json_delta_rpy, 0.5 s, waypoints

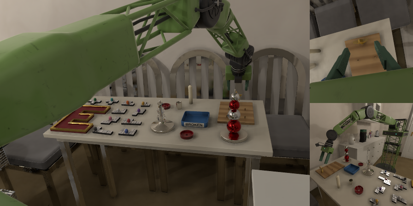R 1262 -40 109, 48 13 -87, 26 -97 0, 69. Base. Camera 58 -339 601, 76 50 -41, 51 -86 -10

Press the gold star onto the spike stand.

{"arm": {"position": {"x": 28.7, "y": 9.5, "z": -49.5}, "rotation": {"roll": 0.0, "pitch": -0.1, "yaw": 0.0}, "grip": 0.64}}
